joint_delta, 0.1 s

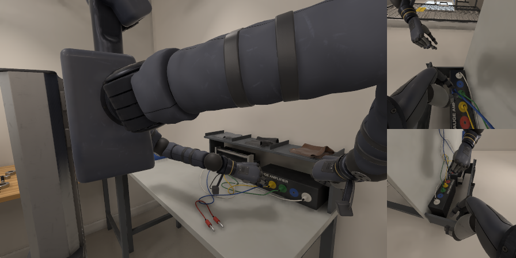R joints 112 63 -147 96 -149 -17 172, 602 -319 169, 79 0 -62, 0 100 0, 12, tips 14 28 124, 15 66 125, 7 43 74, -10 40 66, -22 39 60. L joints 43 17 -78 95 -17 -43 16, 567 -84 91, 80 4 -60, -24 94 -25, 2, tips 16 -36 125, 16 -59 126, 7 -45 63, -10 -43 56, -22 -42 51. Torso joints 782. Base. Camera -24 -542 432, 51 85 -15, 86 -52 -2

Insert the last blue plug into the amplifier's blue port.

R500500500500500500500501t500500500i500500500m500501500r500500499l500500500 L513474502451506546501498t501487496i502513496m500500500r500501500l501501501 B500500500
